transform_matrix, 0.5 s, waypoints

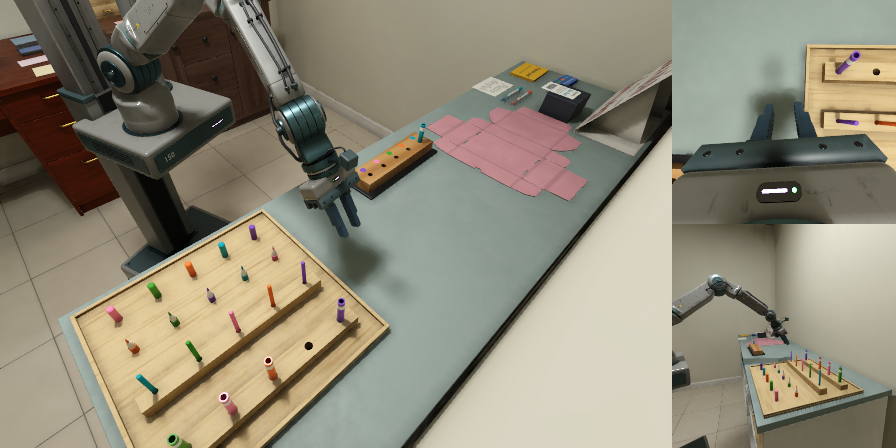R 754 -130 139, 51 -12 -85, -23 -97 0, 28. Camera 942 -566 657, -30 61 -73, 89 46 2
matrix: 0.830 -0.230 0.509 0.754 -0.198 -0.973 -0.117 -0.130 0.522 -0.004 -0.853 0.139; gripper: 0.028

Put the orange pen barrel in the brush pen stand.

matrix: 0.750 -0.466 0.470 0.754 -0.396 -0.885 -0.245 -0.314 0.530 -0.002 -0.848 0.138
